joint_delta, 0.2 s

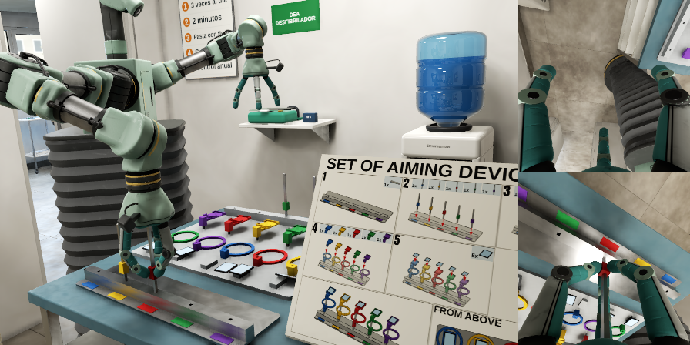R joints 67 107 -92 90 -106 78 0, 202 -688 75, 0 -1 -100, -76 64 0, 12, tips 0 -13 145, 12 7 146, -13 7 146. L joints 110 23 -89 101 -109 116 -49, 448 63 307, 0 0 -100, 0 -100 0, 142, tips 0 82 147, 71 -41 147, -71 -41 147. Torso joints 426. Base. Camera 366 -1468 407, 5 98 -21, 100 -6 -6

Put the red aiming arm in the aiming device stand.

R501494484496507480507489t500503498i488497495m511497495 B500500500
